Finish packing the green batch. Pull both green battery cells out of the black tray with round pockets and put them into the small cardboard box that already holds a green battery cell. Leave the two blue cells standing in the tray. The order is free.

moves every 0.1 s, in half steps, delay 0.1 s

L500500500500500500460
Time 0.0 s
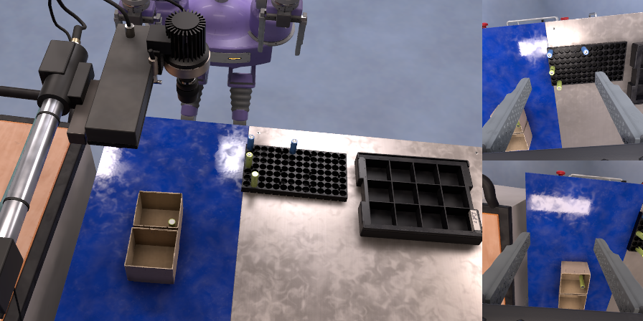C551 R450756540500600500600500492080e452709641 L535748536500600500600500491080e540708635

L498512500498500500460
L494528497496500501460
L489550492489502502463
L486572487483504503500
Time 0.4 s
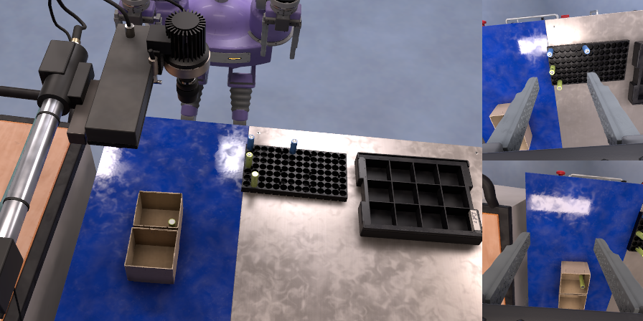C551 R450756540500600500600500492080e452709641 L534755535499600496600500491046e540708639

L484584487479506502500
L481590484475506504500
L481592480471506505500
L482594478469506504500
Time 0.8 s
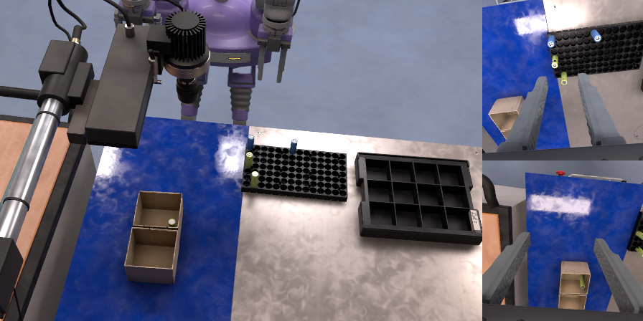C551 R450756540500600500600500492080e452709641 L530775531496597477599501486038e541706649

L480594476469506504500
L480594476469506504500
L480592474471506505500
L479588472473506505500
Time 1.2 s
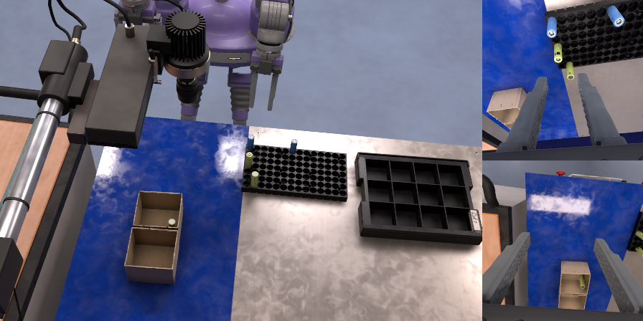C551 R450756540500600500600500492080e452709641 L526796526491589455598500482038e541706651

L483578472479506504500
L487566473486504501500
L492550476490502500500
L495534481
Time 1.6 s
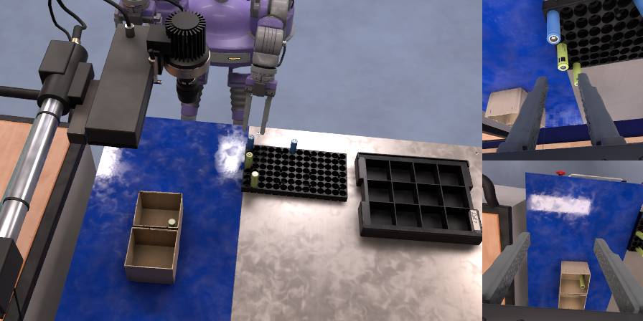C551 R450756540500600500600500492080e452709641 L523811520488582444598499478038e540707642

L498520489
hold
hold
L500500498
L498512489
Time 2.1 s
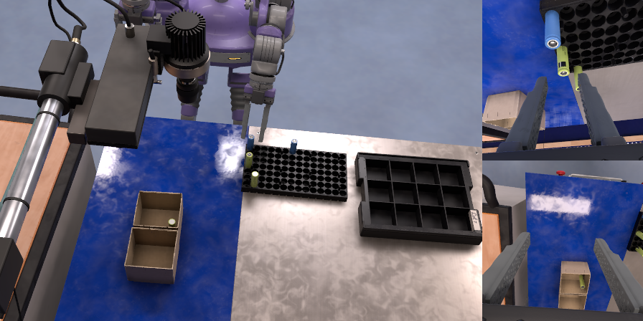C551 R450756540500600500600500492080e452709641 L522813518488582444598499478038e540708639

L497526481
L494536475
L493540470
L495536473
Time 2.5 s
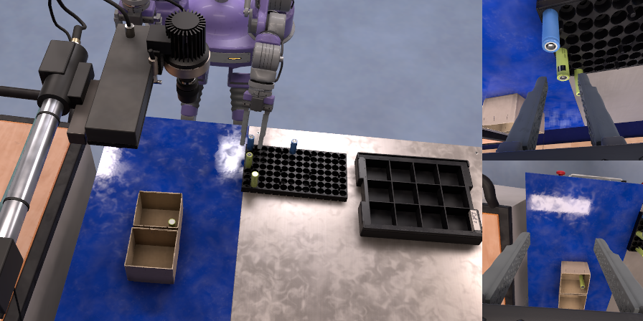C551 R450756540500600500600500492080e452709641 L521819514488582444598499478038e539710629

L496530477
L497522483
L498516487
L499508494
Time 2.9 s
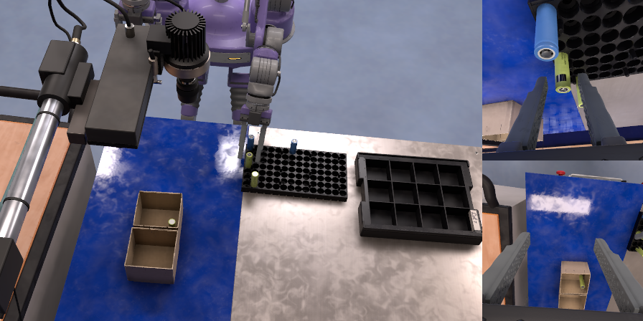C551 R450756540500600500600500492080e452709641 L520826509488582444598499478038e538713622

hold
hold
L500500500500500502470
hold
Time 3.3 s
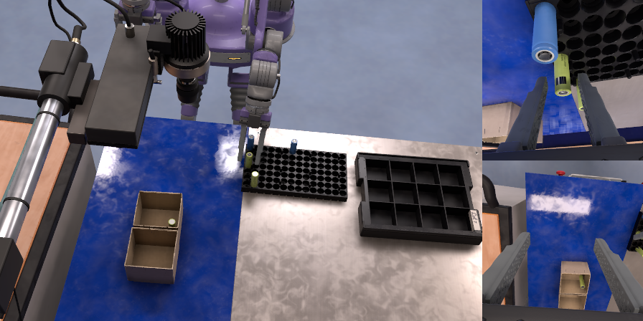C551 R450756540500600500600500492080e452709641 L520826509488582444598500478038e538713622

L500500500
hold
hold
hold
L500498500
